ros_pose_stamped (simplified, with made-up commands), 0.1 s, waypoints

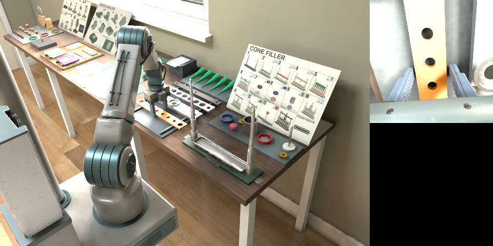R 504 397 29, 0 0 -100, 100 1 0, 55. Base. Camera -185 -634 832, 51 64 -58, 74 -66 -7
pose: {position: {x: 0.5043, y: 0.3967, z: 0.0295}, orientation: {x: 0.702, y: 0.712, z: -0.001, w: 0.000}}
gripper: {position: 0.0553}
base: {forward: 0.0000, left: 0.0000, turn_left: 0.000}

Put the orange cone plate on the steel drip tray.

pose: {position: {x: 0.5042, y: 0.3961, z: 0.0304}, orientation: {x: 0.702, y: 0.712, z: -0.002, w: -0.001}}
gripper: {position: 0.0153}
